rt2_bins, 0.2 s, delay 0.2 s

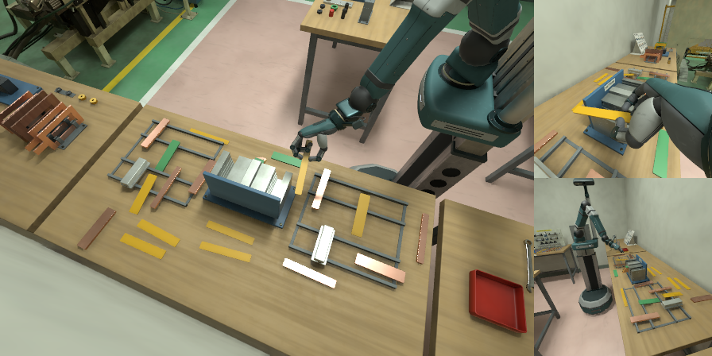R 446 457 191, -4 67 -75, 99 11 5, 7, tips 17 31 107, 18 61 109, 6 44 68. Base. Camera 391 901 842, 19 -46 -87, -93 -36 -1

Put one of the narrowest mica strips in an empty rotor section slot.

0 143 128 110 131 128 123 255 128 129 128 128 127 128 128 129 126 128 128 128
